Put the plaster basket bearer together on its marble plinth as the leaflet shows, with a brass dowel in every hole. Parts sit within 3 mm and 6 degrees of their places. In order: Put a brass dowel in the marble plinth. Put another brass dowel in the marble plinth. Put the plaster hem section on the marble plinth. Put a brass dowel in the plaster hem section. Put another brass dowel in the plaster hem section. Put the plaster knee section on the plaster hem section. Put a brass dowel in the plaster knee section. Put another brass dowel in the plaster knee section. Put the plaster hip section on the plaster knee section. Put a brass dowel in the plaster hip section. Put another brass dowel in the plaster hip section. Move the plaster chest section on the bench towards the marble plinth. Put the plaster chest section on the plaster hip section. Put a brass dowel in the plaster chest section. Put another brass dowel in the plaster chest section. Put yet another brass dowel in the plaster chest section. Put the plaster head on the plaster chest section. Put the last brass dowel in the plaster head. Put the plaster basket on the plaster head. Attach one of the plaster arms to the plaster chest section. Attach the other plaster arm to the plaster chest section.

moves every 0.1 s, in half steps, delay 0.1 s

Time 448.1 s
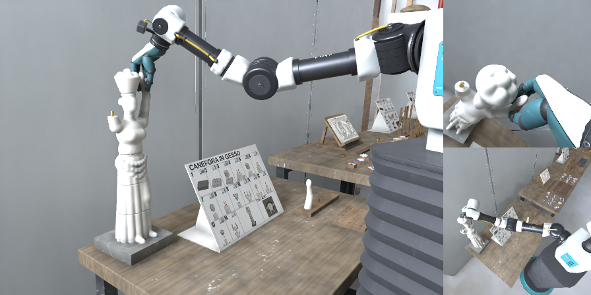C513 R442518533500600502416499555013t515533624i524559625m506563625r490543556l478542551e531508502

R504496498500500500500
hold
hold
hold
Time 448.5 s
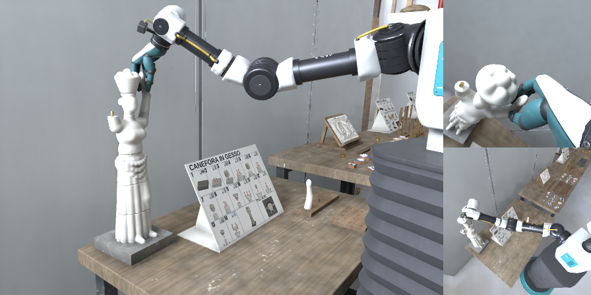C513 R442518533500600502416499554013t515533624i524559625m506563625r490543556l478542551e531509502

hold
hold
R504496496t501515496i498493498m500491497
R504494496t500506498i499497499m500496498
